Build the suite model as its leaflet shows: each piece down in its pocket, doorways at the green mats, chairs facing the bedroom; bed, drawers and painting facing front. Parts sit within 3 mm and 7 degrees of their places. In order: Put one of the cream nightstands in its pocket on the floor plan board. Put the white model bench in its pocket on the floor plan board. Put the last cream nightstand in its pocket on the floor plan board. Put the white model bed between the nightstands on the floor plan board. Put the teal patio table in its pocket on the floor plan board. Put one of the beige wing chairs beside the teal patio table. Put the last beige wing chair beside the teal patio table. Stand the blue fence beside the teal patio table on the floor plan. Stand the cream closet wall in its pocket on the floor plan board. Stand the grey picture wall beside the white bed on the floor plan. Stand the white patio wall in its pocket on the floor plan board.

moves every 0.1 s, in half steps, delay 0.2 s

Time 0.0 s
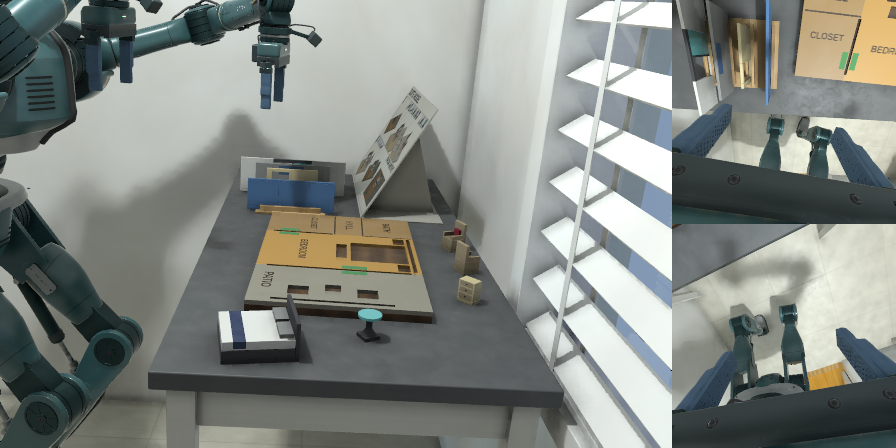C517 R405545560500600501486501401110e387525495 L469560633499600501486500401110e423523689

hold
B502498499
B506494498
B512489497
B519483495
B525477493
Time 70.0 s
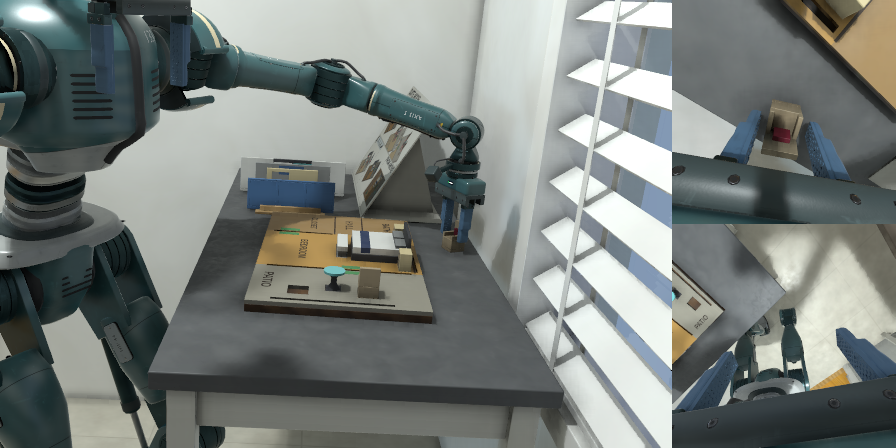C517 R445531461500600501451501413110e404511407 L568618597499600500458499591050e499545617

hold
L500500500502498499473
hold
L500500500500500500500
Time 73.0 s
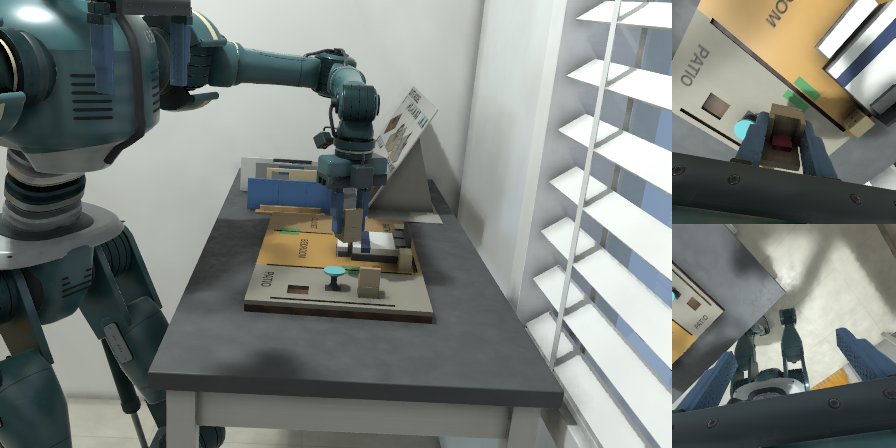C517 R445531461500600501451501413110e404511407 L509598538500600501592500539033e501539614

L436526437498538501500
L453540452498530501500
L468550468500522500500
L485548484500512500500
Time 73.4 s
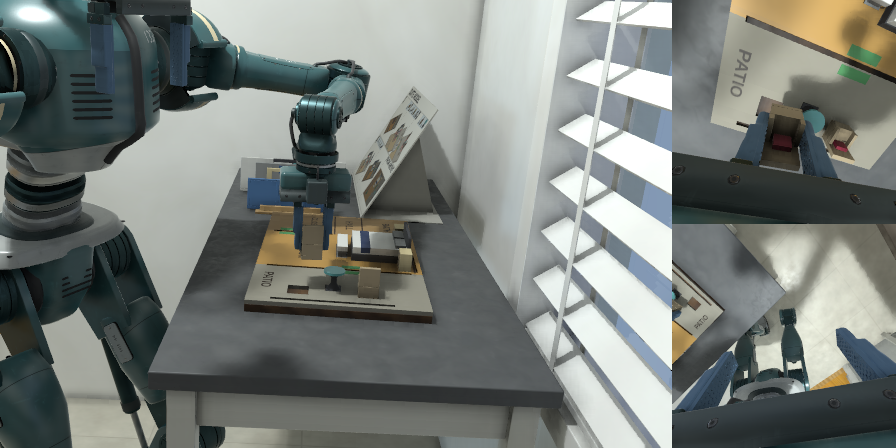C517 R445531461500600501451501413110e404511407 L494603523500600501600500508033e507543598

L495540496498506501500
L498524501
hold
hold
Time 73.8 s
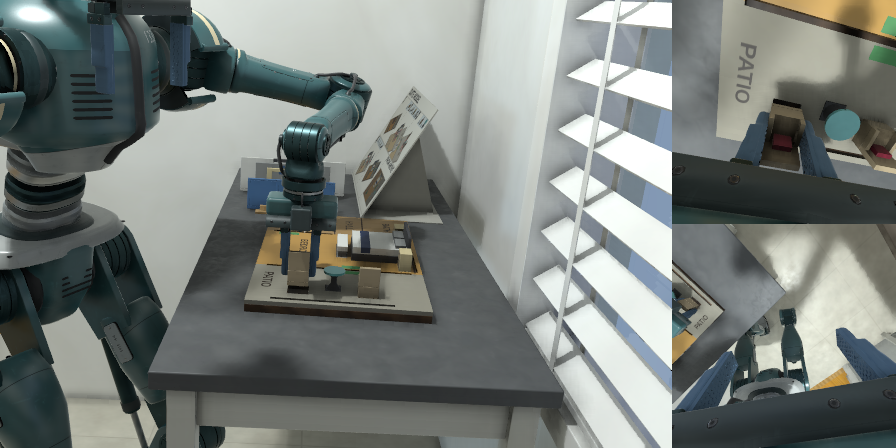C517 R445531461500600501451501413110e404511407 L491612521499600501600501499033e508549593

hold
L500502500
L500504500
L500508500
L500508500
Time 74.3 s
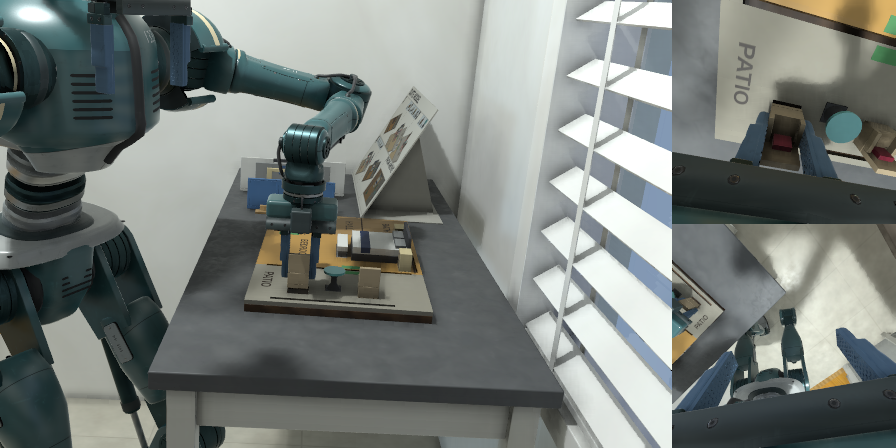C517 R445531461500600501451501413110e404511407 L491613521499600500600501499033e508549593

L500508500
L501510502
L501510502
L500508500e501494494
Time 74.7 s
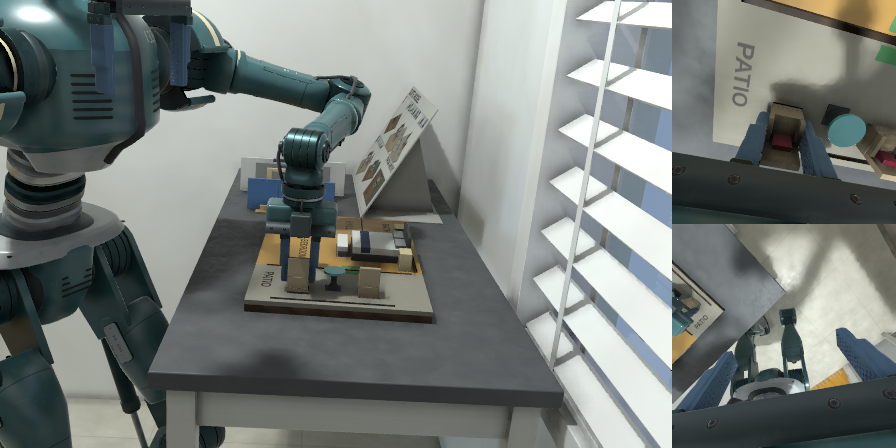C517 R445531461500600501451501413110e404511407 L491615521499600501600501499033e508550593

L500508500e501496494
L500508500
L500508500
hold
